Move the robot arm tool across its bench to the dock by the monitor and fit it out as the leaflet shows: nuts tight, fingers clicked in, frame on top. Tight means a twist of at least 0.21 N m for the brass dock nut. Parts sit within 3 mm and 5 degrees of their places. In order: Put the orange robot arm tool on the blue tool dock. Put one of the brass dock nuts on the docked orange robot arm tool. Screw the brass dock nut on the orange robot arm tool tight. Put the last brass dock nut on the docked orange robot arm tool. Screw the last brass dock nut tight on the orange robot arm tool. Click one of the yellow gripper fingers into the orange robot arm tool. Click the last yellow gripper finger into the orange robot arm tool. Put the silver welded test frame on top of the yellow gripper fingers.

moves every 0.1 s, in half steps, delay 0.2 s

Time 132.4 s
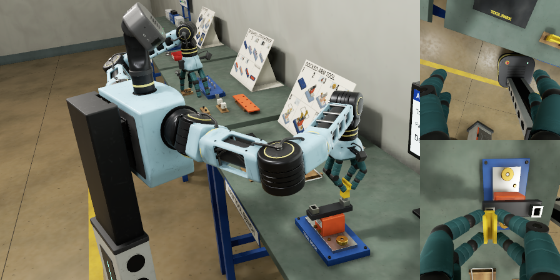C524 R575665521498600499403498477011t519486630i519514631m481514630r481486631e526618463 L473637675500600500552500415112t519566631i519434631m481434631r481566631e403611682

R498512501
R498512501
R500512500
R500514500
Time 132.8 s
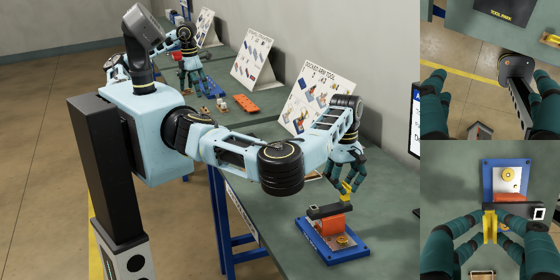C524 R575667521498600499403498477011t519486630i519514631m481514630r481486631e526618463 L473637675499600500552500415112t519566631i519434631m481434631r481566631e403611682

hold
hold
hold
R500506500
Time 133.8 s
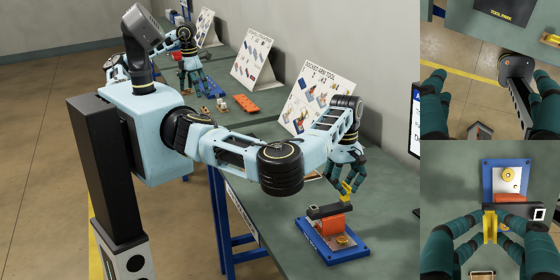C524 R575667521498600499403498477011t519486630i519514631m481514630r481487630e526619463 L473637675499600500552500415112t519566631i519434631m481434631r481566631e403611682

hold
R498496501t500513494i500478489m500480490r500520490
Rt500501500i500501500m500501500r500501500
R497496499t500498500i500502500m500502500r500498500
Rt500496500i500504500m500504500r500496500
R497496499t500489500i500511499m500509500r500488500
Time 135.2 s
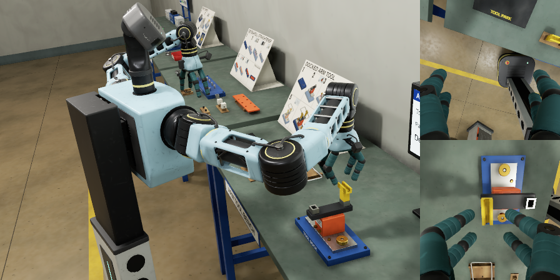C524 R569656530499600499403498477039t519472631i519528631m481528631r481472631e530619468 L473637675499600500552500415112t519566631i519434631m481434631r481566631e403611682

R408524653503500501500e561526603
R405528656
R404528658e553518635
R403526664e545508649
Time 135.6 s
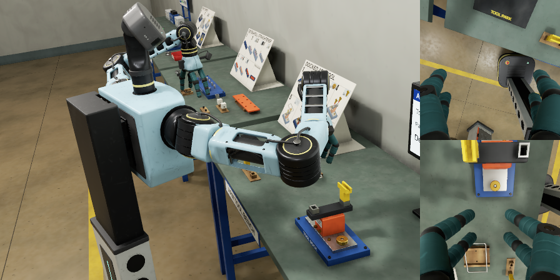C524 R558658552499600498403498477039t519472631i519528631m481528631r481472631e541623483 L473637675499600500552500415112t519566631i519434631m481434631r481566631e403611682

R402524667502498499500e533502657
R404524666e519490663
R406524662503500498500e503488664
R406526657
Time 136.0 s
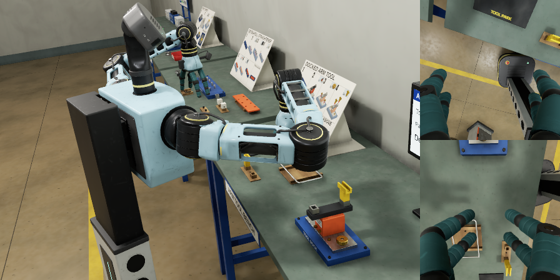C524 R543663582499600498403499476039t519472631i519528631m481528631r481472631e548624508 L473637675499600500552500415112t519566631i519434631m481434631r481566631e403611682

R405528656
R404530654
R404536654
R407550645
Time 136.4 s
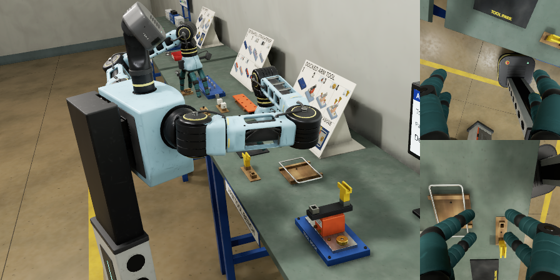C524 R530666605499600498403499477039t519472631i519528631m481528631r481472631e546623535 L473637675499600500552500415112t519566631i519434631m481434631r481566631e403610682

R414564629506498498500
R437572590
R462570553
R483550522
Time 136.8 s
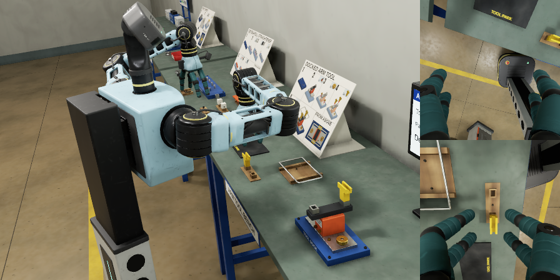C524 R516676630500600499403499476039t519472631i519528631m481528631r481472631e534626556 L473637675499600500552500415112t519566631i519434631m481434631r481566631e403610682

R494530506
hold
hold
R501500497
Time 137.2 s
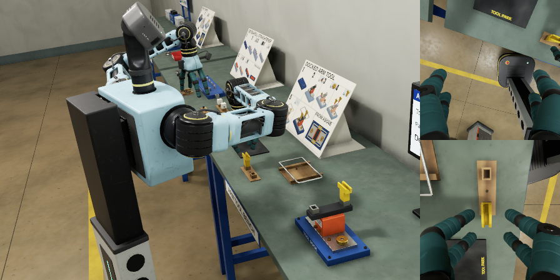C524 R514682633500600500403500476039t519472631i519528631m481528631r481472631e532628558 L473637675499600500552500415112t519566631i519434631m481434631r481566631e403610682

hold
hold
hold
R501498494
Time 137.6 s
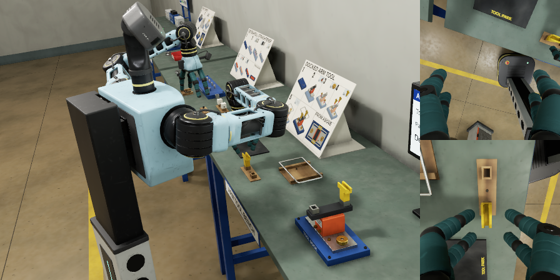C524 R514682634500600501403500476039t519472631i519528631m481528631r481472631e532628558 L473637675500600500552500415112t519566631i519434631m481434631r481566631e403610682

R501498494
hold
hold
hold
R506520498
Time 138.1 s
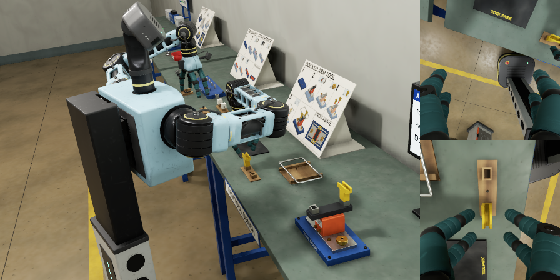C524 R514682633500600501403500476039t519472631i519528631m481528631r481472631e532628558 L473637675500600500552500415112t519566631i519434631m481434631r481566631e403610682

R511538502499502498500
R511552502
R508550502
R503534498500500500500
hold
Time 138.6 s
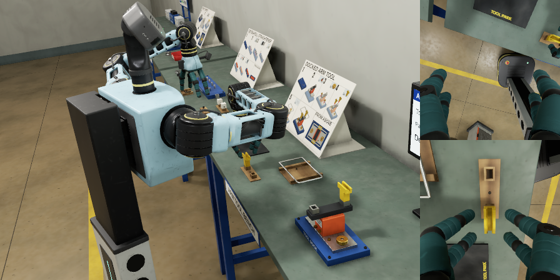C524 R516689634501600500403500477039t519472631i519528631m481528631r481472631e531631558 L473637675500600500552500415112t519566631i519434631m481434631r481566631e403610682

hold
R501500497
hold
hold
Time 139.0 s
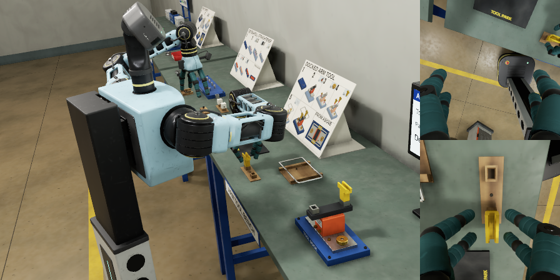C524 R516691634500600500403500476039t519472631i519528631m481528631r481472631e531632558 L473637675500600500552500415112t519566631i519434631m481434631r481566631e403610682

Rt500506500i500495500m500495500r500505500
hold
Ri500495500
Rt500506500i500495500m500496500r500504500
Rt500506500i500495500m500496500r500504500
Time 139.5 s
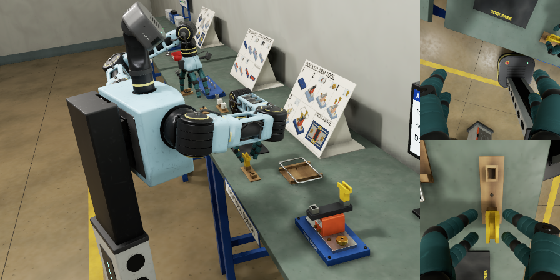C524 R516691634500600500403500476030t519478631i519524631m481524631r481476631e531632558 L473637675500600500552500415112t519566631i519434631m481434631r481566631e403610682

Rt500506500i500495500m500496500r500504500
Rt500506500i500495500m500496500r500504500
Rt500506500i500495500m500496500r500504500
Rt500506500i500494500m500496501r500504501
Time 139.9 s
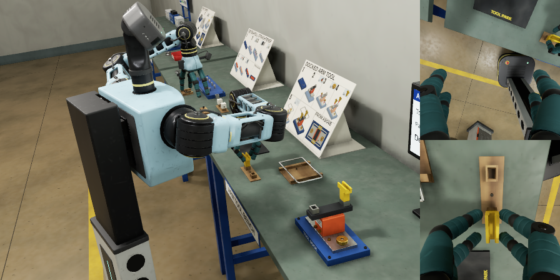C524 R516691634500600500403500476017t519485631i519518631m481519631r481481631e531632558 L473637675500600500552500415112t519566631i519434631m481434631r481566631e403610682

Rt500501499i500499499m500496500r500504500
Rt500500499i500500499m500501500r500505500
Rr500505500
Rr500505500
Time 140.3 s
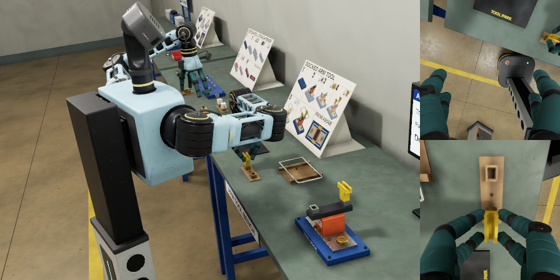C524 R516691634500600500403500476016t519486631i519518631m481518631r481485631e531632558 L473637675500600500552500415112t519566631i519434631m481434631r481566631e403610682

Rt500505498i500491497m500490497r500506497
R498488497t500515493i500476489m500475489r500521489
R498466497t500524487i500464479m500463479r500533478
R504436481t500525485i500462476m500462476r500536474
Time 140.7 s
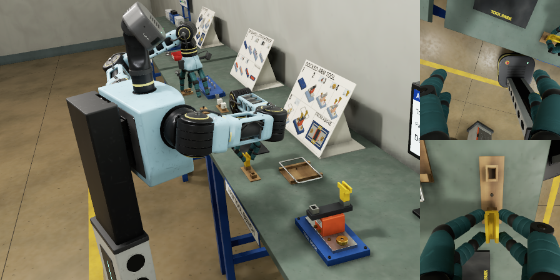C524 R516691634500600500403500476013t519487630i519517631m481517631r481487631e531632558 L473637675499600500552500415112t519566631i519434631m481434631r481566631e403610682

R517408452t500524486i500463477r500536475
R530402410
R543414370t500523487r500535476
R552432343
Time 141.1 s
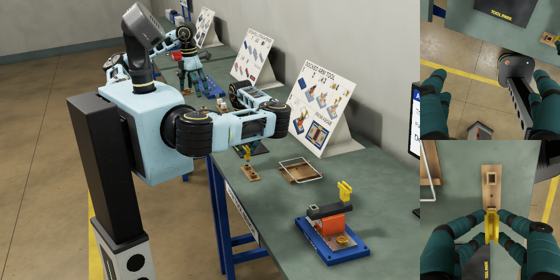C524 R518677626501600501403501476011t519489629i519516630m481516631r481489630e536627553 L473637675500600500552500415112t519566631i519434631m481434631r481566631e403610682

R557450329
R561458324
R561460324
R561458324
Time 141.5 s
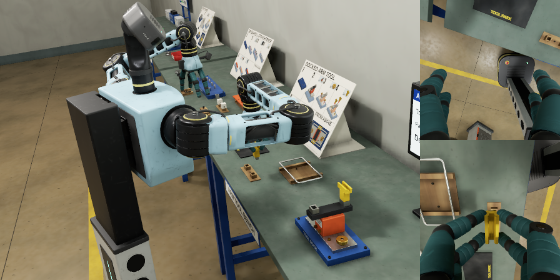C524 R527669599501600502403501476011t519489629i519516630m481516631r481489630e547624529 L473637675500600500552500415112t519566631i519434631m481434631r481566631e403610682

R560460322
R560460319
R558460316
R556458317
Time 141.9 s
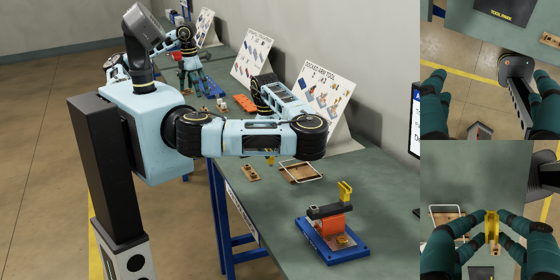C524 R535663575501600502403501476011t519489629i519516630m481516631r481489630e547622499 L473637675500600500552500415112t519566631i519434631m481434631r481566631e403611682

R556458320
R556458324
R556460324
R555476330
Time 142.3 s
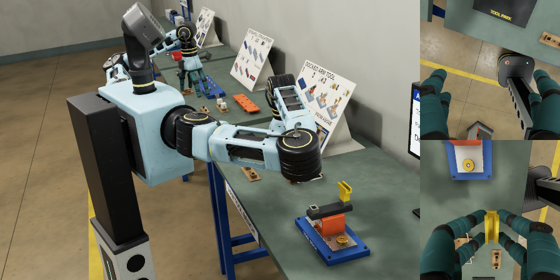C524 R544656543501600501403501476011t519489629i519516630m481516631r481489630e533617470 L473637675500600500552500415112t519566631i519434631m481434631r481566631e403610682

R555504337
R547532366e401488435
R531550411
R516548454
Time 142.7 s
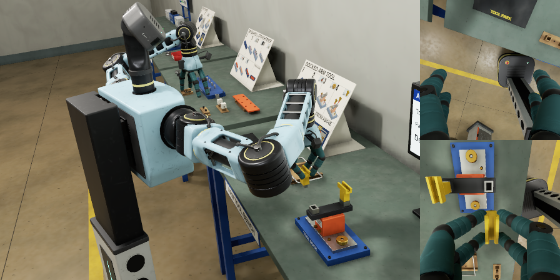C524 R552657518500600501403500476011t519489629i519516630m481516631r481489630e513613454 L473637675500600500552500415112t519566631i519434631m481434631r481566631e403611682

R505532482
hold
hold
R497500499
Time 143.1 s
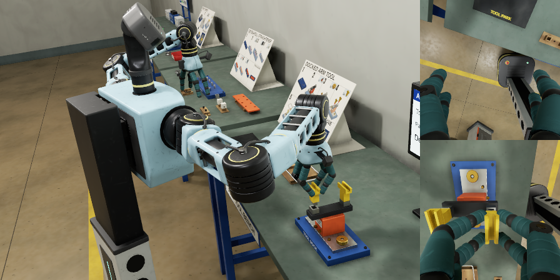C524 R553662515500600500403500476011t519489629i519516630m481516631r481489630e508613452 L473637675499600500552500415112t519566631i519434631m481434631r481566631e403611682

hold
hold
R499504503500500504500
R499508506499500510500
R497512507500498512500
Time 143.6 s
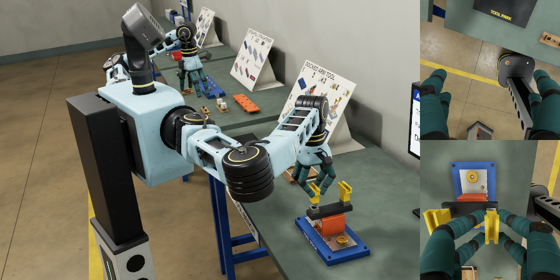C524 R553662515500600500403500476011t519489629i519516630m481516631r481489630e509613452 L473637675499600500552500415112t519566631i519434631m481434631r481566631e403611682

R498512504
R496512500
R497510499
R496510498t500522488i500462475m500462475
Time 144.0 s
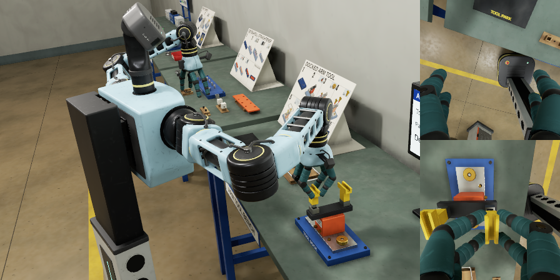C524 R553665516495600500403495476011t519489629i519516630m481516631r481489630e511614453 L473637675499600500552500415112t519566631i519434631m481434631r481566631e403611682

R496512498
R494514499
R496514500
R496512500
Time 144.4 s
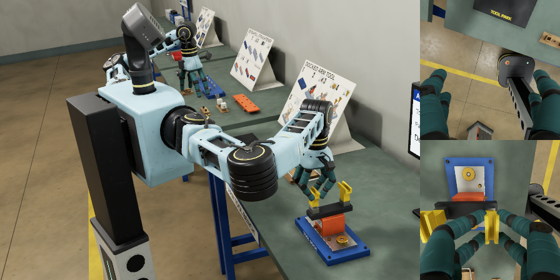C524 R553666515495600500403495475011t519489629i519516630m481516631r481488630e510614453 L473637675499600500552500415112t519566631i519434631m481434631r481566631e403611682

R496512500
R497512499
hold
Ri500463476r500534477
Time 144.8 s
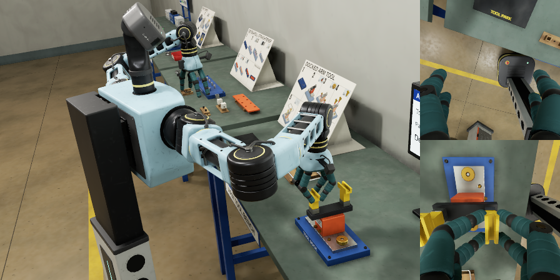C524 R553667516495600500403496476011t519489629i519516630m481516630r481489630e510613453 L473637675500600500552500415112t519566631i519434631m481434631r481566631e403611682

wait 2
R496508500
R496504500
R496498500
R496494500
hold
